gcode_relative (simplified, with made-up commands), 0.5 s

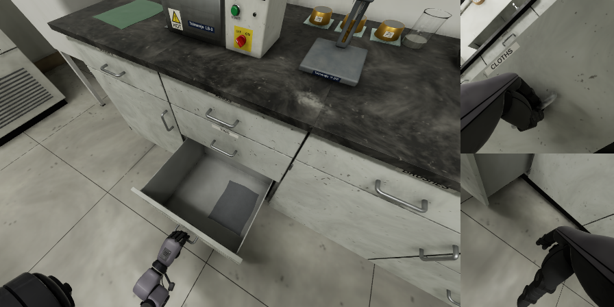R 130 -272 338, -43 0 -90, 90 -1 -43, 96, tips 15 -12 123, 26 105 124, 5 106 125, -16 106 122, -40 102 103. L 227 267 242, 71 0 -70, -70 3 -71, 0, tips 14 -40 123, 21 -51 124, 5 -49 124, -11 -52 122, -30 -56 109. Base. Head 29 57. Camera 221 33 1150, 47 26 -84, 48 -88 0

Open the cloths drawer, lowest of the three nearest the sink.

T2 G91 G1 X0.0 Y0.0 Z0.0 A0.0 B0.0 C0.0 S18.0
T2 M100 (thumb) -0.5 16.3 2.6
T2 M100 (index) 1.3 -15.3 1.8
T2 M100 (middle) 0.0 -15.1 1.4
T2 M100 (ring) -1.2 -11.1 -0.5
T2 M100 (little) -1.5 -8.9 0.2
